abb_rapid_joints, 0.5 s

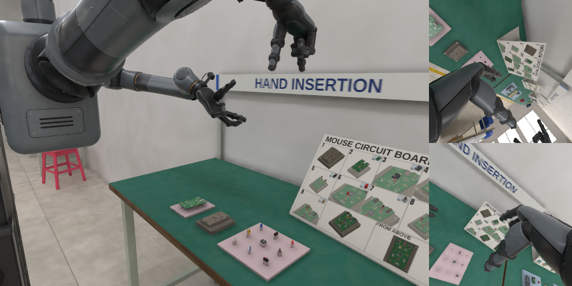R joints 51 102 -24 125 91 -75 46, 523 -306 484, 0 0 -100, 100 0 0, 71, tips 17 -13 122, 29 105 124, 6 44 75, -13 40 67. L joints 65 60 -70 104 -60 25 -51, 540 -87 382, 18 -97 18, -17 15 97, 96, tips 17 13 122, 29 -106 123, 6 -107 125, -13 -41 67. Torso joints 736. Base. Camera -1 -754 460, 55 80 -24, 82 -57 0
T_ROB_R: MoveAbsJ [50.7,102.4,-23.9,125.2,90.7,-75.3,45.8], vmax, fine, tool0;
T_ROB_R: g_MoveTo 70.7;
T_ROB_R: Set_thumb [16.8,-13.0,121.8];
T_ROB_R: Set_index [29.0,104.9,123.5];
T_ROB_R: Set_middle [5.6,43.5,75.1];
T_ROB_R: Set_ring [-13.1,40.3,67.1];
T_ROB_L: MoveAbsJ [65.4,59.5,-69.8,104.2,-60.1,24.7,-51.1], vmax, fine, tool0;
T_ROB_L: g_MoveTo 96.0;
T_ROB_L: Set_thumb [16.9,13.0,121.8];
T_ROB_L: Set_index [29.1,-106.0,123.5];
T_ROB_L: Set_middle [5.6,-106.9,124.6];
T_ROB_L: Set_ring [-13.1,-40.7,67.3];
Set_torso [736.0];
Set_base [0.0,0.0,0.0];

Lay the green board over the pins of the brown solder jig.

T_ROB_R: MoveAbsJ [50.8,102.4,-23.9,125.2,90.8,-75.4,45.8], vmax, fine, tool0;
T_ROB_R: g_MoveTo 70.8;
T_ROB_R: Set_thumb [16.8,-12.6,122.0];
T_ROB_R: Set_index [29.1,105.0,123.5];
T_ROB_R: Set_middle [5.6,43.5,75.0];
T_ROB_R: Set_ring [-13.5,39.4,67.5];
T_ROB_L: MoveAbsJ [56.7,54.6,-75.1,109.7,-38.1,-8.3,-7.6], vmax, fine, tool0;
T_ROB_L: Set_thumb [16.8,12.6,122.0];
T_ROB_L: Set_ring [-12.9,-39.8,67.5];
Set_base [0.1,0.0,0.0];
